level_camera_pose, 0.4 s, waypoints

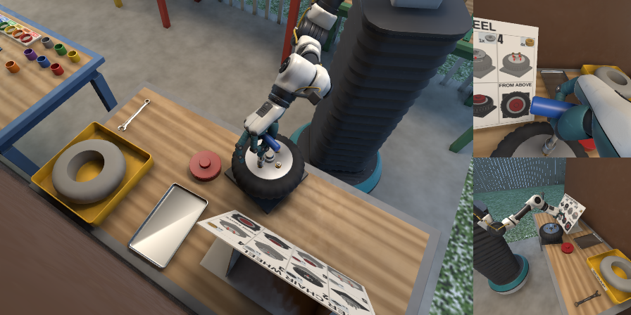R 63 668 409, 5 91 -41, -89 -14 -43, 1, tips 20 59 113, 21 45 81, 4 106 126, -5 33 55, -22 36 53. Base. Camera 887, -1 86 51, 100 1 0
R516667352505591459411486457001t500500500i500500500m500500500r500500500l500500500 B500500500

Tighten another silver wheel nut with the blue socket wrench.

R515669352504591459410486460000t503517489i499496500r500502500l501501500
